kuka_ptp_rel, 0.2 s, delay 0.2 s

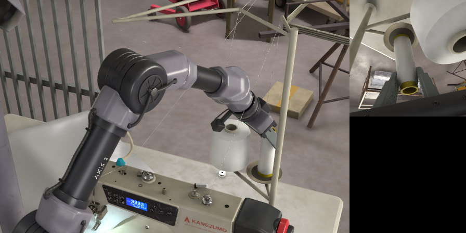R joints -23 34 89 -26 28 21, 645 228 275, 57 10 -82, -18 98 0, 37. Torso joints 126. Camera -38 -756 1182, 32 75 -58, 92 -39 0

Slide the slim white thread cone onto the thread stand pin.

PTP_REL {A1 -0.05, A2 -0.59, A3 0.24, A4 0.08, A5 0.38, A6 -0.26}
GRIP(50.2)
